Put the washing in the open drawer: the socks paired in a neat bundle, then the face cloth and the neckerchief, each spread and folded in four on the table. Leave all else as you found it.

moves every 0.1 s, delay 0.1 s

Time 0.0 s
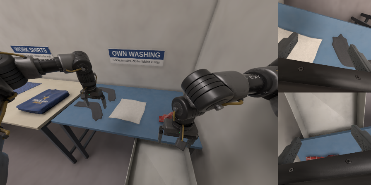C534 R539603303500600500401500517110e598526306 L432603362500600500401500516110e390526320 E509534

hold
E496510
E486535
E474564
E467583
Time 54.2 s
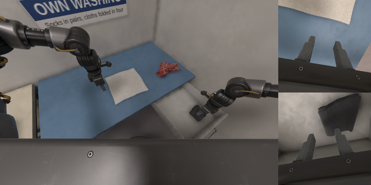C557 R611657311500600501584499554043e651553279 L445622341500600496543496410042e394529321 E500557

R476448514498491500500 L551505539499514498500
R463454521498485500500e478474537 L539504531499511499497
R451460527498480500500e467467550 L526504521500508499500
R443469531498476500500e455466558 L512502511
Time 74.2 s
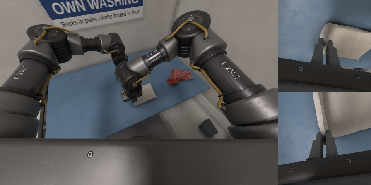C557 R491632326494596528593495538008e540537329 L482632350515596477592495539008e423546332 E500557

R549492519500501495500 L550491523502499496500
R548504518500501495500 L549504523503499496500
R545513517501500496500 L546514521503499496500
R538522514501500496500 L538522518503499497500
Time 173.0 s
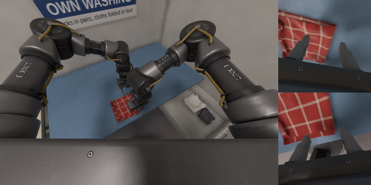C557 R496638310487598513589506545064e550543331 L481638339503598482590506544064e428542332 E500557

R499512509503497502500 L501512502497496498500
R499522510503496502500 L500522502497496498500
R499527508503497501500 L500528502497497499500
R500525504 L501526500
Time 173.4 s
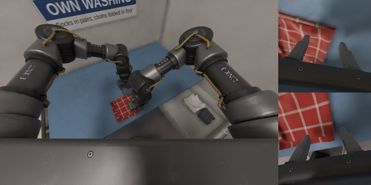C557 R495644313485598516587506549064e551548332 L481644340506598479588505548064e428546332 E500557

R499519501 L500520499
R500512500 L499513499
R500508499 L499508500
hold
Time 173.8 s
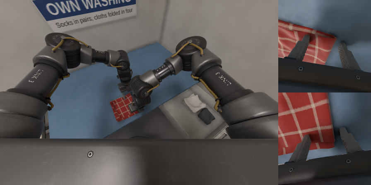C557 R495651314485597517587505549064e551555331 L481651340506597478587506548064e429553332 E500557

R500503500500500500491 L500503500500499500492
R498503499499500501500 L498503499
R496503498499500501481 L495503498499500501487
R492502496 L493502496
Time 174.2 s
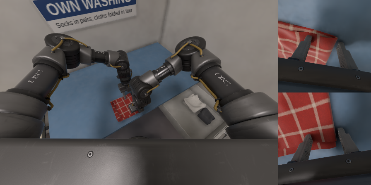C557 R495652314485597518587504549050e550555331 L481652340507597479587505549049e428553332 E500557

R491502495499500501490 L491502496499500502490
R490502495499500502490 L490502495499500502490
R493502496499500501490 L491502495499500502490
R494502497499500501490 L493502495499500502490
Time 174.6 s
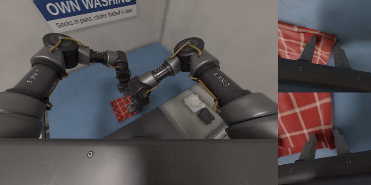C557 R493651313483597517587506549029e550556331 L479652339506597478587506549037e427553332 E500557

R495502497499500501490 L493502496499500502490
R494502497500500501490 L492502496498500501490
R493503496500500500490 L491502495498500501490
R492503496499500500500 L491502495499500501490
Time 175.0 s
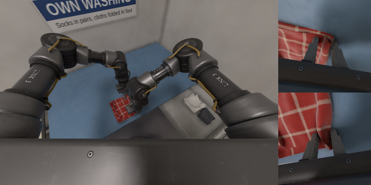C557 R490652312483597516587507549027e548557331 L477652338505597477587507549027e425553332 E500557

R493502496499499501490 L492502496499500502490
R496503498499499501492 L496502498499500501491
R499503499500500500492 L499502500500500501492
R501503500500500500494
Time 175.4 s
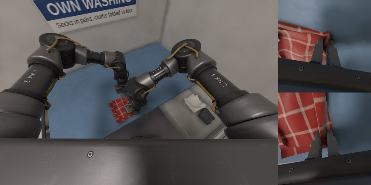C557 R488652311481597515586509550009e547557331 L475651337504597476587508548008e424553332 E500557

L499503500500500500500
R501503500499500500495
R501503500500500499495
R501503500500500499500
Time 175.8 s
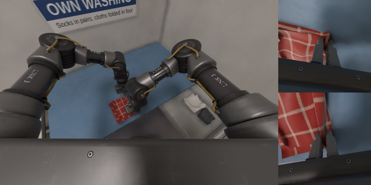C557 R489652311481597515586509550008e547557331 L475652337504597477587508548007e424553332 E500557

R500503499
hold
hold
R499498499500500499500 L499498500500500499500
R498492498500500498500 L498492500501500498500e493490500
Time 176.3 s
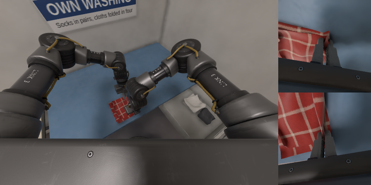C557 R489651311482597516586508550004e547557331 L475651336504597476587509548007e424553332 E500557

R496483498501500497490 L496482499502500497500e485485499
R495474497502501496500 L494473498503499496495e477481497
R493466495503501495500 L492466495502499496500e474477495
R490461494503501496500 L490461494502500496500
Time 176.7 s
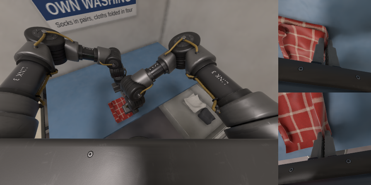C557 R487644310486597518587504549003e542551330 L473643336508598479587503549005e419548331 E500557

R486457492e477458490 L487457492
R484454491e479446486 L486453491
R486453491500500499500e486446486 L487452491
R489455493e493456487 L489454492
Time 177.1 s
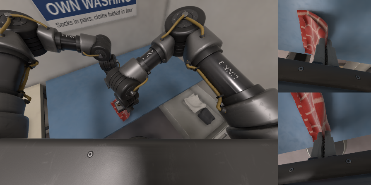C557 R482626306489597520587500549003e533534326 L468626332511598481587500549003e408536328 E500557

R492465495 L492465495
R495476498 L495476498
R498489499 L498489499
hold
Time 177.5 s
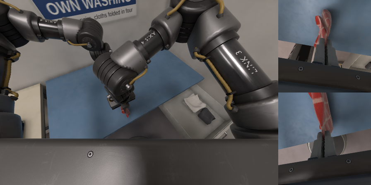C557 R479613305489597520587500549003e531520322 L465613331511598481587500549003e403526324 E500557

R500500500
hold
L500500500
hold
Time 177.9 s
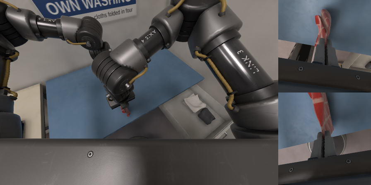C557 R479612305489597520587500549003e531519321 L465612331510598480587500549003e403525324 E500557

hold
hold
hold
hold
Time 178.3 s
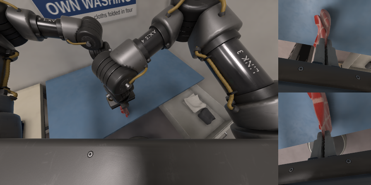C557 R479612305489597520587500549003e531519321 L465612331511598480587500549003e403525324 E500557

hold
hold
hold
hold
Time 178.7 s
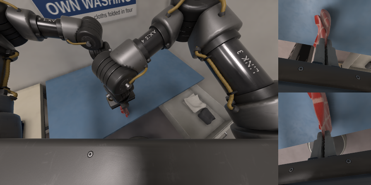C557 R479612305489597520587500549003e531519321 L465612331511598480587500549003e403525324 E500557

hold
hold
hold
hold
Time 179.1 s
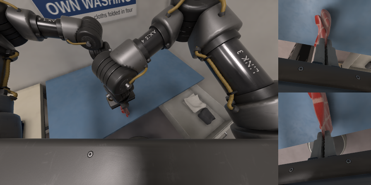C557 R479612305489597520587500549003e531519321 L465612331511598480587500549003e403525324 E500557

hold
hold
B500500495
B499500485
B498500473
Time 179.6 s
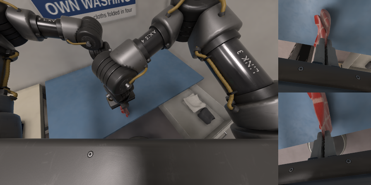C557 R479613305489597520587500549003e531519322 L465612331511597480587500549003e403525323 E500557

R502500500 L502500500 B497500462
B497500452
L502500500 B496500443
B496500435
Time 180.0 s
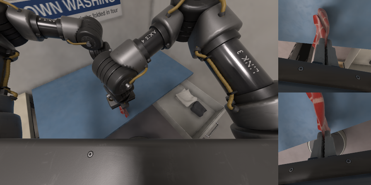C557 R479613305489597520587500549003e529519322 L465612331511597480587500549003e401525322 E500557

R501500500 B495500429
B495500425
B495500423
L501499500 B495500421
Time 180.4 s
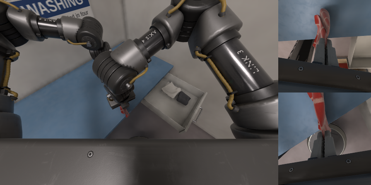C557 R479613305489597520587500549003e529519323 L466612331511597480587500549003e400525321 E500557

B495500422
B495500423
L500500499 B495500428
B495500435
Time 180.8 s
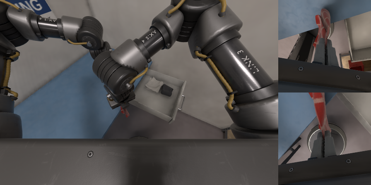C557 R479613305489597520587500549003e529519322 L466612331510597480587501549003e401525321 E500557

B496500441
B496500450
B497500461
B498500472
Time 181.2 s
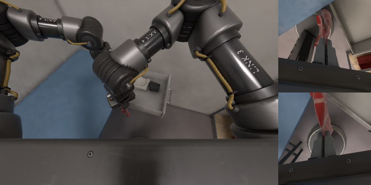C557 R479613305489597520587500549003e530519322 L466612331510598480587501549003e402525323 E500557

R499499499 L498500499 B499500484
R498499499
hold
R499500500
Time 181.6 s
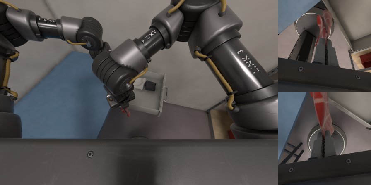C557 R479612305489597520587500549003e531519321 L465612331510598480587501549003e403525324 E500557

hold
hold
hold
hold
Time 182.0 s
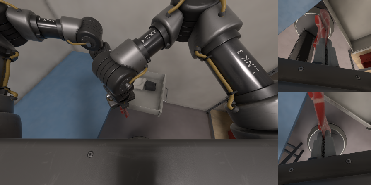C557 R479612305489597520587500549003e531519321 L465612331511598480587500549003e403525324 E500557

hold
hold
hold
hold
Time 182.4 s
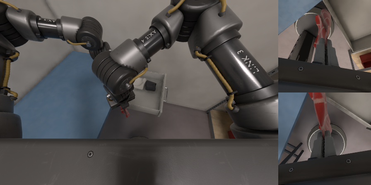C557 R479612305489597520587500549003e531519321 L465612331511598480587500549003e403525324 E500557

hold
hold
hold
hold
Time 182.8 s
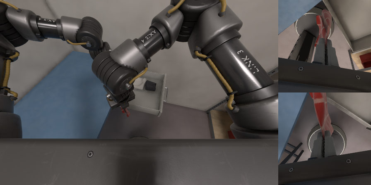C557 R479612305489597520587500549003e531519321 L465612331511598480587500549003e403525324 E500557

hold
hold
hold
hold
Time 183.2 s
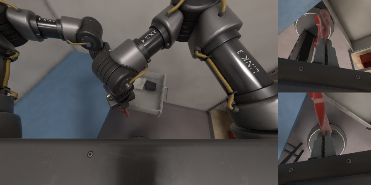C557 R479612305489597520587500549003e531519321 L465612331511598480587500549003e403525324 E500557

hold
hold
hold
hold
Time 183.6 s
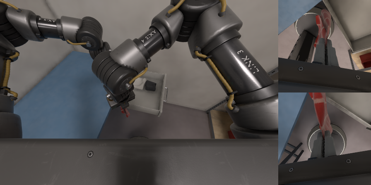C557 R479612305489597520587500549003e531519321 L465612331511598480587500549003e403525324 E500557

hold
hold
hold
hold
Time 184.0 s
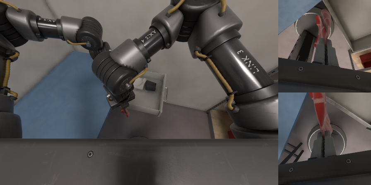C557 R479612305489597520587500549003e531519321 L465612331511598480587500549003e403525324 E500557

hold
R507500504500497500500 L503500502500497500500
R514500509500492500500 L507500504500492500500
R525500516500486500500 L513501507500486500500
R534500522500482500500 L518501510500482500500
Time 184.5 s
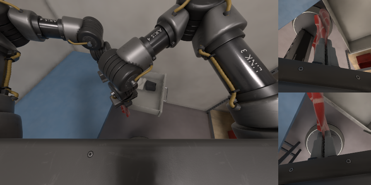C557 R482613307488597519583500555003e535519323 L467613332512597481583500555003e404525324 E500557

R539501526499479500500 L521501511500479500500
R540502527499478500500 L523501510501478500500
R537502527499478500500 L522501509501478500500
R536501527500477500500 L522501508500477500500
